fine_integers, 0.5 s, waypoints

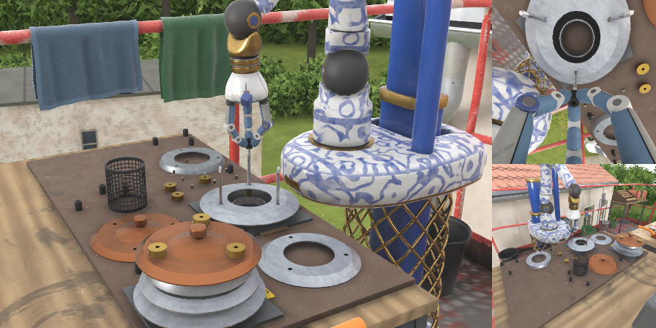R 353 56 952, -6 -1 -100, 51 -86 -3, 9, tips 0 -12 146, 11 6 146, -11 6 146. Base. Camera 955 1092 1361, -46 -81 -36, -87 50 0
35253,5554,95217,-30203,-8210,998,876,0,-1236,14592,1077,589,14568,-1079,631,14594,0,0,0

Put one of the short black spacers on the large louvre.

35271,5546,92886,-30207,-8211,1005,0,0,-16,13968,-394,-191,13703,421,-369,13694,-4,-9,-1
